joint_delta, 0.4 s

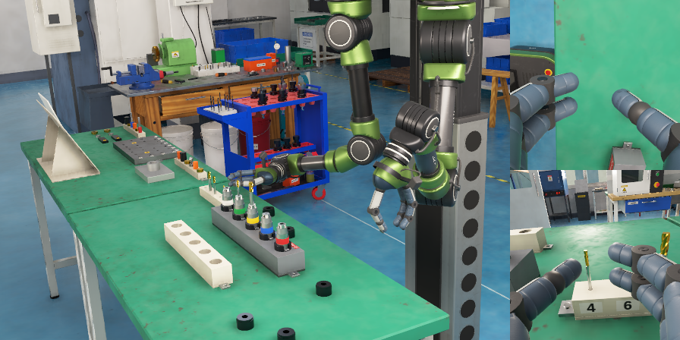R joints 62 -14 93 88 -101 -11, 434 -390 84, 100 -1 1, -1 -100 0, 22, tips 0 -20 146, 12 19 147, -12 19 146. L joints 39 9 130 25 -104 155, 422 440 203, 0 0 -100, 100 0 0, 28, tips 0 23 146, 12 -22 147, -12 -22 147. Torso joints 666. Base. Camera 1300 1588 781, -41 -86 -29, -89 45 -6

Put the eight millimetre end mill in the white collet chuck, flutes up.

R541542433504554477501t500500500i500500500m500500500 L500500500500500500501t500500500i500500500m500499500 B500500500
